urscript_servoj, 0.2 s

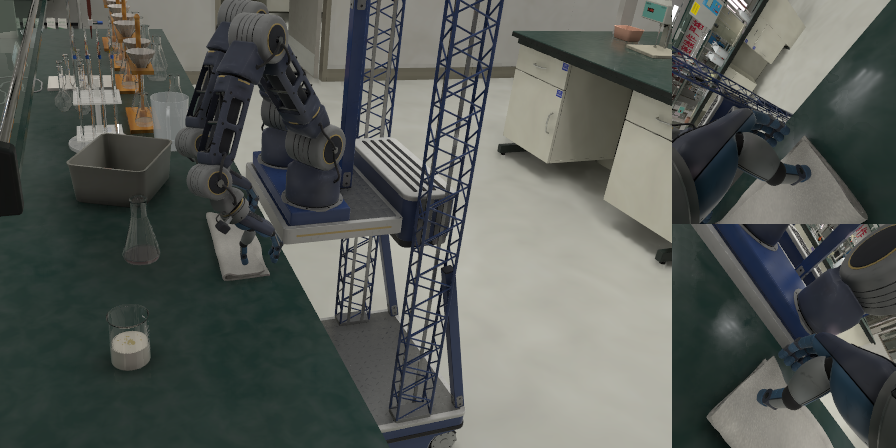R joints -45 34 0 114 24 65 -158, 404 147 886, 0 0 -100, -99 -11 0, 50, tips 13 8 104, 18 71 105, 3 70 105, -11 70 102. L joints 32 31 -9 120 -22 60 155, 408 408 887, 0 0 -100, 100 0 0, 50, tips 13 -8 104, 18 -70 106, 3 -71 105, -11 -70 102. Torso joints 505. Camera 726 1671 1641, -32 -83 -45, -94 33 7
servoj([-0.7813, 0.5859, 0.0041, 1.9879, 0.4208, 1.1357, -2.7565]) # right
rq_move(97) # right
set_thumb([0.013, 0.008, 0.104]) # right
set_index([0.018, 0.071, 0.105]) # right
set_middle([0.003, 0.070, 0.105]) # right
set_ring([-0.011, 0.070, 0.102]) # right
servoj([0.5591, 0.5433, -0.1639, 2.0892, -0.3783, 1.0527, 2.6986]) # left
rq_move(98) # left
set_thumb([0.013, -0.008, 0.104]) # left
set_index([0.018, -0.070, 0.106]) # left
set_middle([0.003, -0.071, 0.105]) # left
set_ring([-0.011, -0.070, 0.102]) # left
set_torso([0.505])

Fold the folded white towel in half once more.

servoj([-0.7705, 0.5465, 0.0034, 2.0048, 0.4523, 1.1418, -2.7202]) # right
rq_move(96) # right
set_ring([-0.011, 0.071, 0.102]) # right
servoj([0.5618, 0.5106, -0.1721, 2.0927, -0.3806, 1.0782, 2.6813]) # left
rq_move(96) # left
set_index([0.018, -0.070, 0.105]) # left
set_ring([-0.011, -0.071, 0.102]) # left
